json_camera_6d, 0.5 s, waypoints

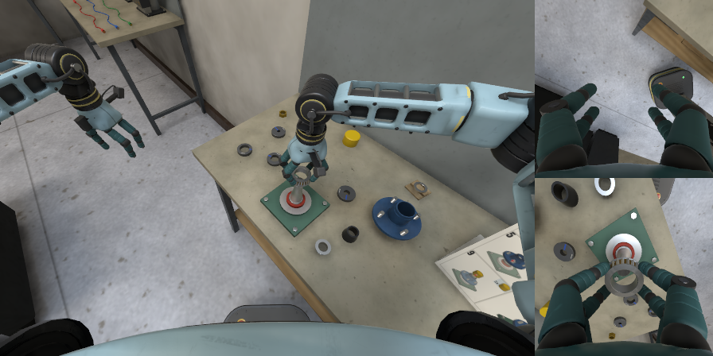R 89 -11 558, 0 57 82, -98 16 -11, 36, tips 19 -25 131, 19 27 131, -19 26 131, -19 -26 131. L -402 -93 594, 0 57 82, 94 27 -19, 71, tips 19 44 131, 19 -43 131, -19 -44 131, -19 44 131. Base. Camera 621, 0 -57 -82
{"right": {"position": [0.089, -0.011, 0.558], "rotation": [0.189, 0.803, -0.565, -0.982, 0.155, -0.108], "gripper": 0.036, "thumb": [0.019, -0.025, 0.131], "index": [0.019, 0.027, 0.131], "middle": [-0.019, 0.026, 0.131], "ring": [-0.019, -0.026, 0.131]}, "left": {"position": [-0.402, -0.093, 0.594], "rotation": [0.328, -0.776, 0.539, 0.945, 0.267, -0.191], "gripper": 0.071, "thumb": [0.019, 0.044, 0.131], "index": [0.019, -0.043, 0.131], "middle": [-0.019, -0.044, 0.131], "ring": [-0.019, 0.044, 0.131]}, "base": [0.000, 0.000, 0.000]}

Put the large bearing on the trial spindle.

{"right": {"position": [0.091, 0.015, 0.597], "rotation": [0.189, 0.804, -0.564, -0.982, 0.155, -0.108], "gripper": 0.021, "thumb": [0.018, -0.013, 0.128], "index": [0.019, 0.006, 0.125], "middle": [-0.019, 0.007, 0.125], "ring": [-0.019, -0.007, 0.125]}, "left": {"position": [-0.402, -0.093, 0.594], "rotation": [0.328, -0.776, 0.539, 0.945, 0.267, -0.190], "gripper": 0.072, "thumb": [0.019, 0.044, 0.131], "index": [0.019, -0.044, 0.131], "middle": [-0.019, -0.044, 0.131], "ring": [-0.019, 0.045, 0.131]}, "base": [0.000, 0.000, 0.000]}
